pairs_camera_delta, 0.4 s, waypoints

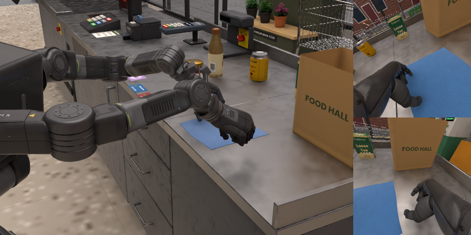R 164 52 1127, 12 58 80, 98 5 -18, 27, tips 15 18 125, 15 76 126, 6 44 74, -10 40 66, -22 39 60. L 109 -9 1332, 15 97 20, -89 22 -40, 44, tips 15 -7 124, 16 -87 126, 6 -44 75, -10 -40 66, -21 -39 60. Camera 568, -2 -91 -42

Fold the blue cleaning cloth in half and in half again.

R: position x=+0 y=+0 z=+0 grip=+1 thumb thumb_x=+0 thumb_y=+0 thumb_z=+0 index index_x=+0 index_y=+0 index_z=+0 middle middle_x=+0 middle_y=+0 middle_z=+0 ring ring_x=+0 ring_y=-1 ring_z=+0 little little_x=+1 little_y=+0 little_z=+1 | L: position x=+1 y=+6 z=+3 grip=+1 thumb thumb_x=+0 thumb_y=+0 thumb_z=+0 index index_x=+0 index_y=+0 index_z=+0 middle middle_x=+0 middle_y=+0 middle_z=+0 ring ring_x=+0 ring_y=+0 ring_z=+0 little little_x=+0 little_y=+0 little_z=+0
